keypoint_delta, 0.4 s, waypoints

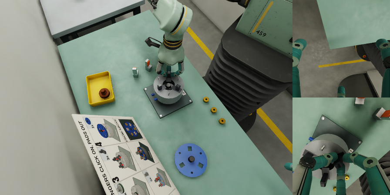R 55 569 382, -2 100 -6, 87 4 48, 14, tips 0 -17 146, 10 6 145, -14 7 146. L 386 472 -28, 0 100 0, -73 0 69, 142, tips 0 82 147, 71 -41 147, -71 -41 147. Base. Camera 689, -6 90 43, 100 6 0

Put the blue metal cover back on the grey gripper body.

R504460478488499491513500513t500494500i510506502m493504501 L500500500 B500500500
